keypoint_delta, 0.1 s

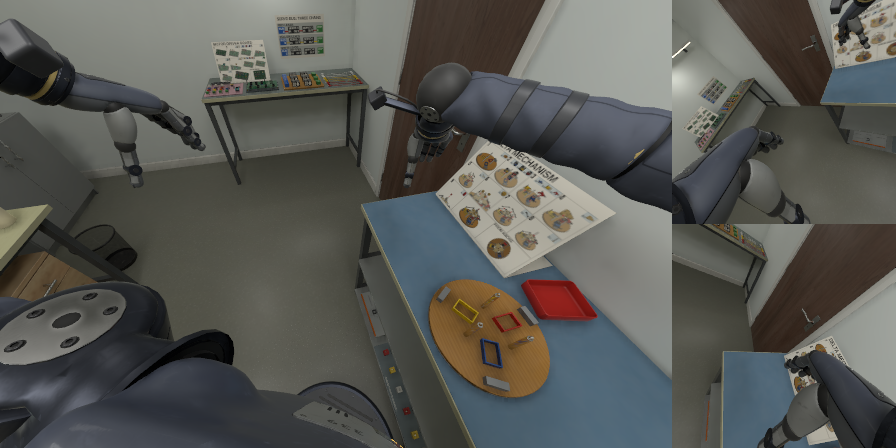R 184 312 451, 0 100 0, 42 0 91, 96, tips 15 -12 123, 21 106 124, 4 106 125, -13 107 122, -28 104 102. L -278 209 326, 0 100 0, -42 0 -91, 96, tips 15 12 123, 21 -106 124, 4 -106 125, -13 -107 122, -28 -104 102. Base. Head 25 48. Camera 658, 0 75 66, 100 0 0

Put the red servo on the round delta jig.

R499499498500501501500500501t500500500i500500500m500500500r500500500l500500500 L498500498501500501501499501 B500500451
